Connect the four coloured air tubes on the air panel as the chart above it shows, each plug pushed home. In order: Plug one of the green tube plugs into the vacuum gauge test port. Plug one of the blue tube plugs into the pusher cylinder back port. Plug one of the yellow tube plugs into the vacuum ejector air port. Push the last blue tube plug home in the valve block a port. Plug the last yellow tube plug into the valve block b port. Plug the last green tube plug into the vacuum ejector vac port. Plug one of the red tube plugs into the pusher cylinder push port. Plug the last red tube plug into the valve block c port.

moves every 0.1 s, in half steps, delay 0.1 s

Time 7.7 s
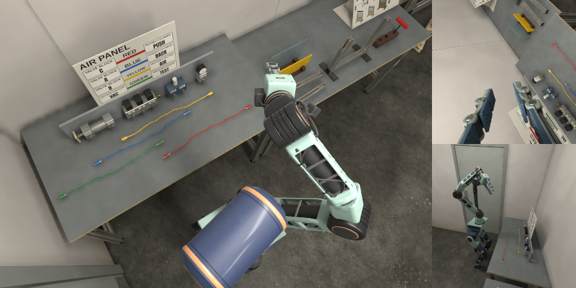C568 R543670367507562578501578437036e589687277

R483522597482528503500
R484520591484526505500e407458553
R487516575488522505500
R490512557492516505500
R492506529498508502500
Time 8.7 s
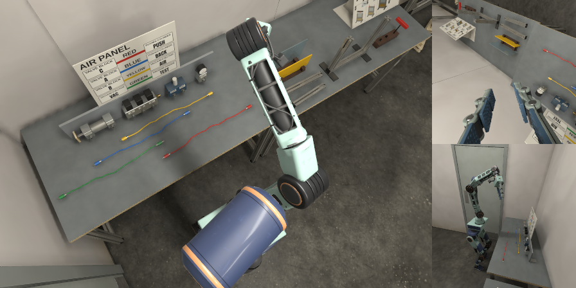C568 R538676396524577560477564427036e559672293

R490502501500500498500
R478504504498498496500
R466506506498496496500
R458508507498496494500
R448510506495496492500
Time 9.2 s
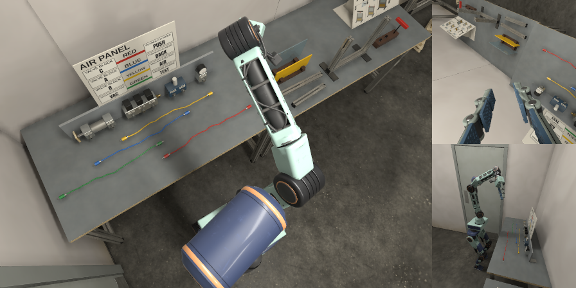C568 R534677397525577559479564426036e556672294

R436514506495496492500
R426518507495496490500
R418524508493494488500
R410530508493492488500
R402538507493492486500
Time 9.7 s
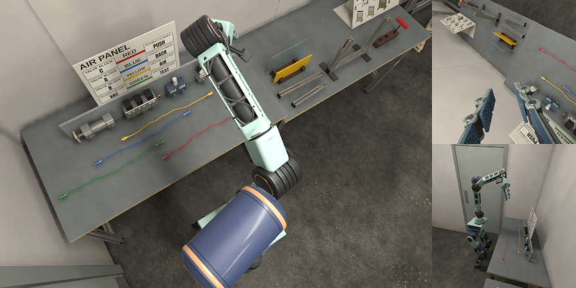C568 R516681398529577557488562422036e541670298

R400542505493492484500
R394552503491492485500
R390562502491492485500
R386570498491490485500e405526513
R387578494491490483500
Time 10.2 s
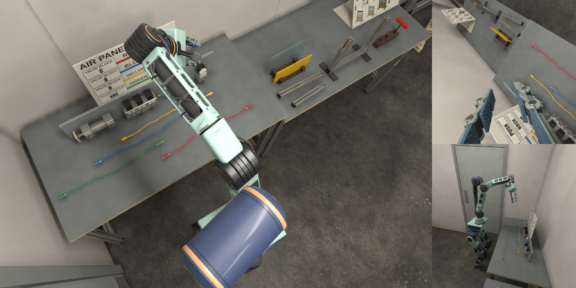C568 R488694400537577553502556417036e518673304

R387588490491490483500
R389600490491490481500e405546511
R395606487491490481500e404554507
R398614481489490481500e408562504
R408622478489490481500e414568504
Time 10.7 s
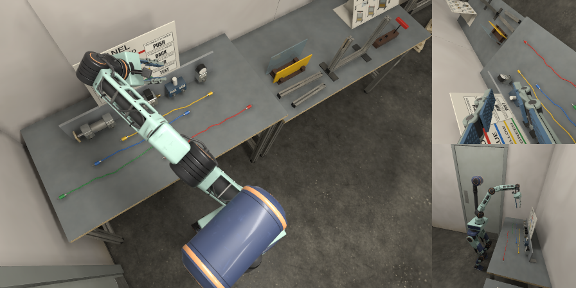C568 R457718397546574550519547414036e491685307

R418624476489490481500e422572499
R426626473489490483500e426574499
R434632471489490483500e432578497
R444634470489490483500e438580496
R454632467489492483500e446582496
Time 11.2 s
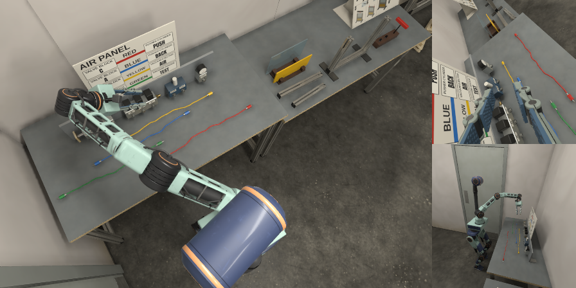C568 R435753390555569546534532412036e468706308

R464630466489492483500e451582493
R472626468491492483500e459580493
R482618467491494485500e465576492
R488614467489494487500e469572492
R494602472491494489500e475566490
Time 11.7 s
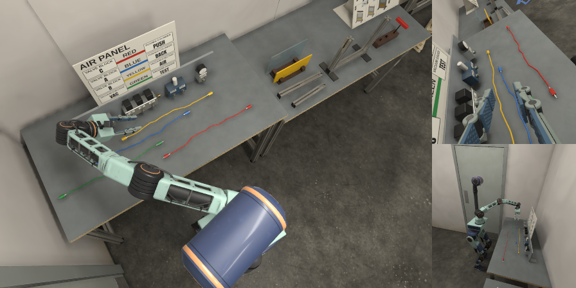C568 R425788381564563544545516412036e455730307

R500596472491496489500
R502586474493496488500
R504572478493496490500
R507564479493498492500e491546493
R507550485496498494500
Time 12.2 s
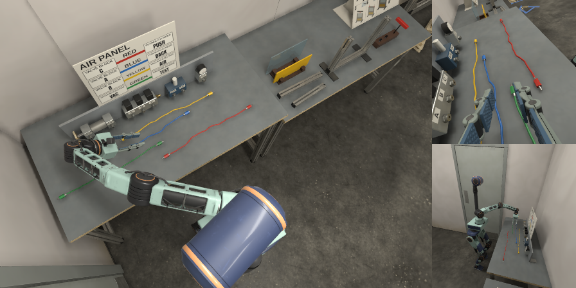C568 R425813373569558543550505413036e451746305

R505538490498498494500
R503524492
R504516496498500498500
R502506498
hold
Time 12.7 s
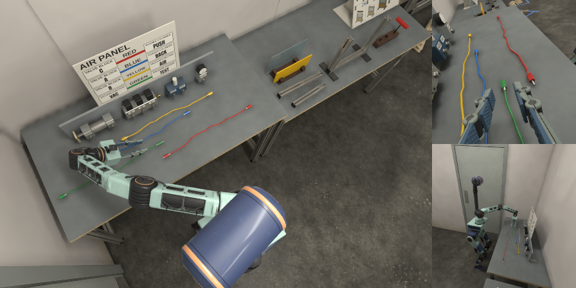C568 R426822370571556542551500414036e450754304

hold
R511510509
R523520518500498500500
R534528524
R536532526500496502500
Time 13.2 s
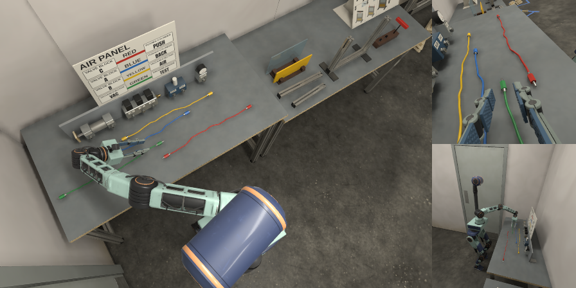C568 R429825373571556542551500414036e450753304

R540536529
R540538527500496500491
R534538524
R523532518e500510500
R517526513e500512498
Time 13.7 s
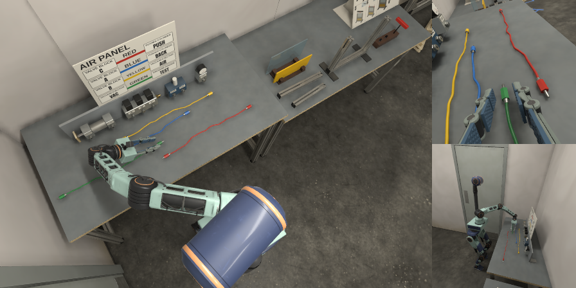C568 R439835380570556544553500415030e450751304

R513524507e502510496
R504516504
R500510502
hold
R500506500498498502500
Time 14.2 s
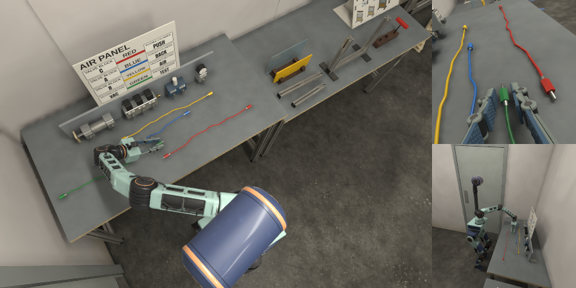C568 R442839382570556544553500415027e449755304

R500506500498498502490
R500506500500500500490
R500506500500500500490
R500506500498500500490
R500506500498500500491
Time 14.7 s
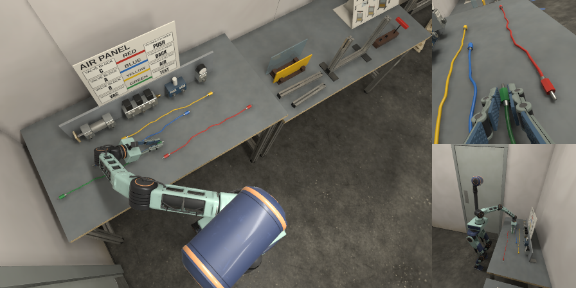C568 R442840382570556545554500416017e449754304

R500506500500500502492
R500506500500500502492
R500506500498500500493
hold
hold
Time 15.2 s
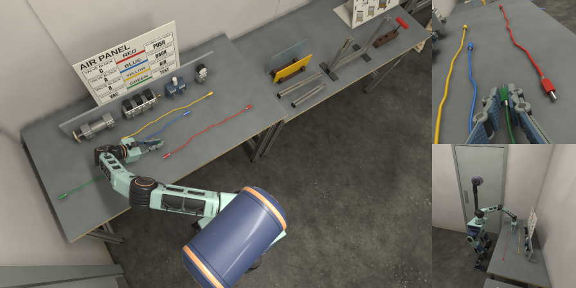C568 R442840382570556544554500416015e449754304

hold
hold
R518498499500496500500
R538490497500494500500
R562478498500492500500
R574468497500490500500
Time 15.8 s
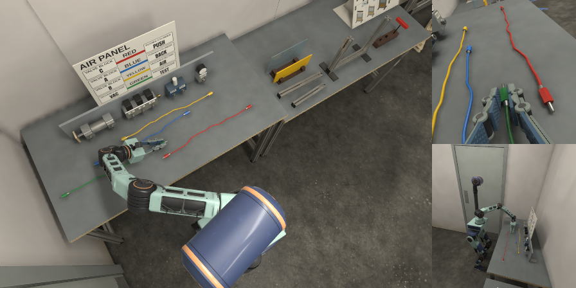C568 R448838382568556547556500417015e450750300

R586462496500488500500
R594460495500488500500e519430451
R598460497500488500500e523436452
R600460499500488498500e525440456
R598462501500486498500e523452462
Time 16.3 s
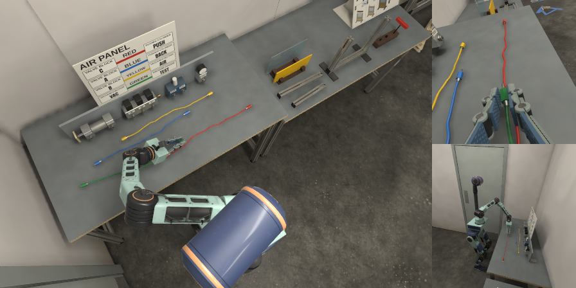C568 R473828381562557554566501425015e454730287

R597464507500486498500e522460466
R599468513500484498500
R600474519500482498500
R598480525502480500500
R597484535502480500500
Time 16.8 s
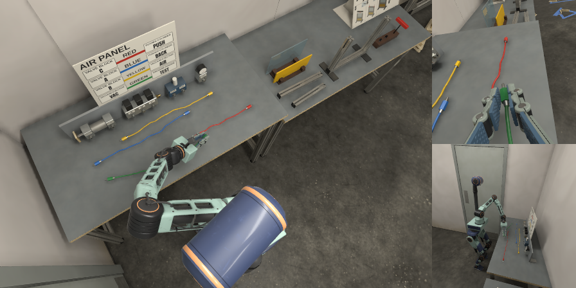C568 R501820385552557563577500436015e460720279

R595492545500476498500
R588500556500474498500
R573502563500470500500
R555504568500464500500e460642563
R535504570500462500500e476630586
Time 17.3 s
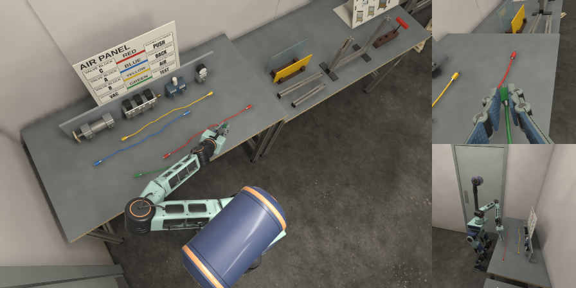C568 R523819399535557575591500458015e452740282

R515504569500462500500
R501506564500462500500
R490506563502462502500
R480506564502462502500
R474506562500462502500
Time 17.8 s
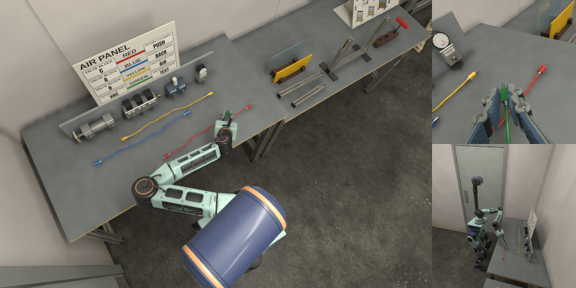C568 R525820417507556582600500492015e450766307

R472506562500462502500e528544588
R472506562500462502500
R472506562500462500500
R472506560502462502500
R470508562502462502500
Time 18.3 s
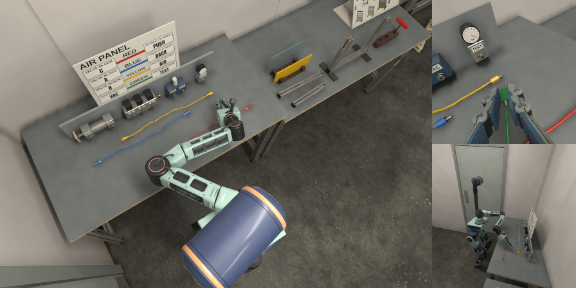C568 R517821434478557579596500527015e458776330

R470510562500464502500
R470518562500470502500
R468528560500478502500e535504548
R473532548502488500500e520488531
R480526531502496500500e507488514
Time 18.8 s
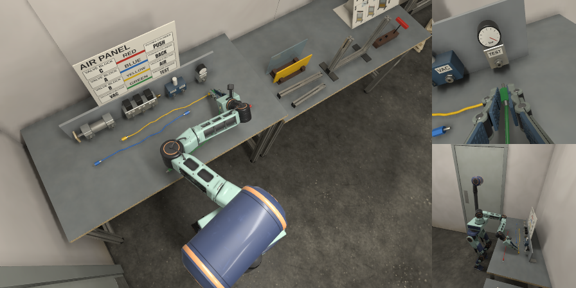C568 R509826450456556570585501552015e470780348

R489514517
hold
hold
hold
R498498504500498500500
R496496506500496498500
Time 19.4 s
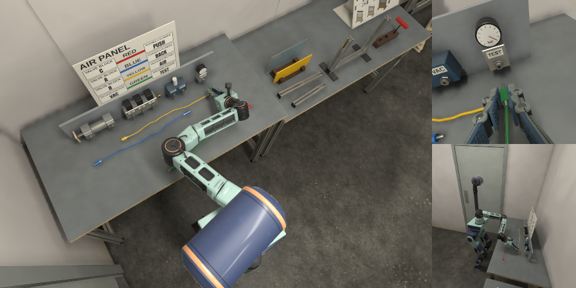C568 R507828453456556570585501553015e471778350

R495494508498496498500
R495492508498496500500
R497492508500496500500
R497496508
R491498515
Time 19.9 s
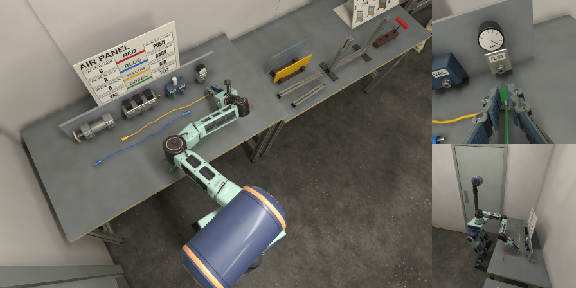C568 R506826455454557568583500556015e472777352

R486500523
R484500525
R487500521
R491498515
R493498511
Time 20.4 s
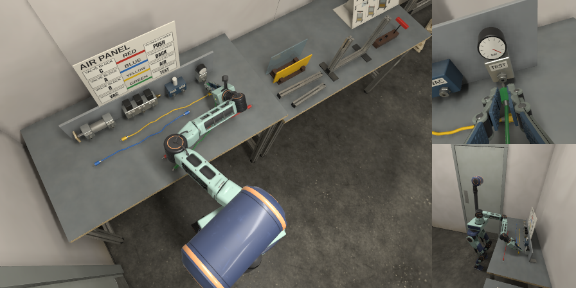C568 R503826460454557568583500556015e473777353

R493500511
R495500508
R496500504
R496500504
hold
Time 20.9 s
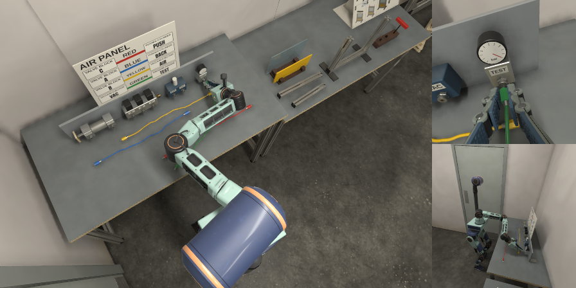C568 R501826463454557568583500556015e473776354

hold
R493500509
R489498517
R485498521
R485498521
R485498521
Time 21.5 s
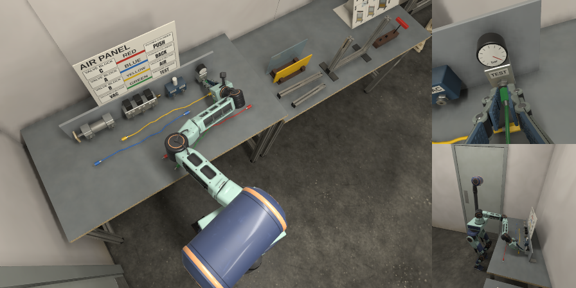C568 R501826464454558568583500556015e474776354

R485498519
R487498517
R489498515
R493498509
R498498502
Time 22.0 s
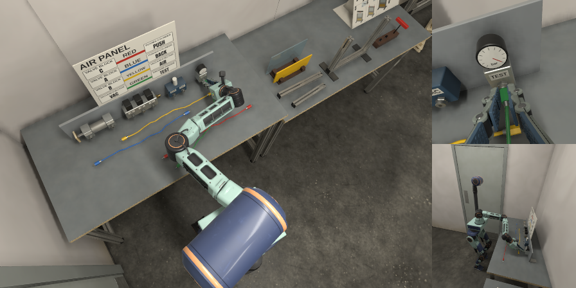C568 R500826465454558567583501556015e474776354

R500498498
R502498496
R502496496
hold
hold
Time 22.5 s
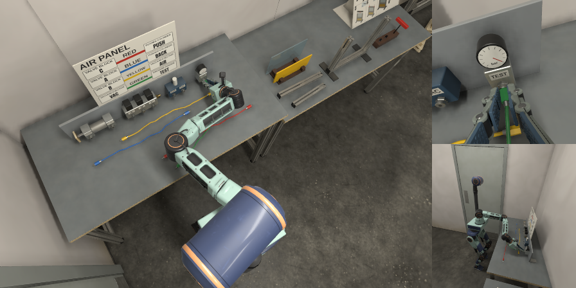C568 R500826465454557568583500556015e474776354

hold
R502496496500498500519
hold
hold
hold
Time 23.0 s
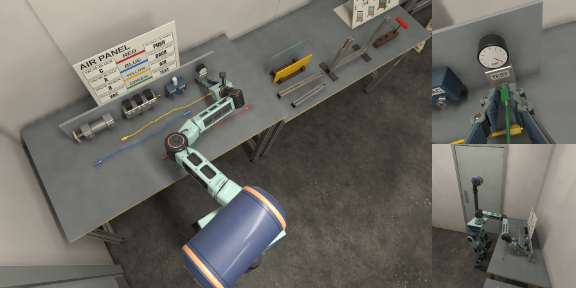C568 R500826464454557568583500556025e474776354

hold
hold
R502494494500498500500
R507474481500492500500
R499456464500484502500e502486506
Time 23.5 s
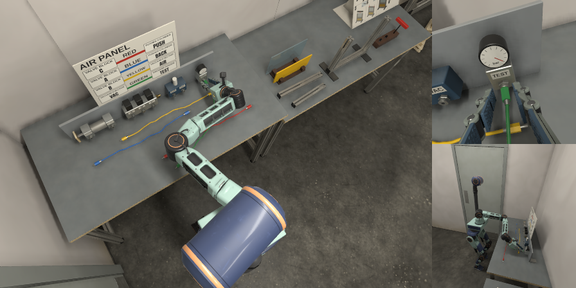C568 R500825463453557567582500557034e474775354

R478452443500474502500e496492496
R451464431500468500503
R429484429500468500500
R415498430500468502500
R411502432500470502500
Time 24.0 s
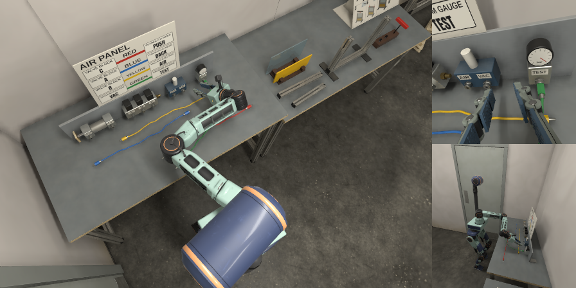C568 R489816447438556555566499575037e470773351

R409502432500470502500
R411504434498470502500e471476464
R413504434498470502500e473476464
R413502432500470502500e475480462
R413504432500470502500e475456464
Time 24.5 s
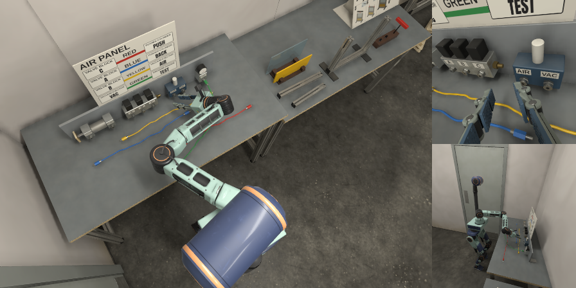C568 R465817429425555536543500590037e462770340

R411502432498470502500e480430473
R415502434498470502500e488420477
R415502434500470502500e490432475
R413502432500470500500
R413502432500472500500
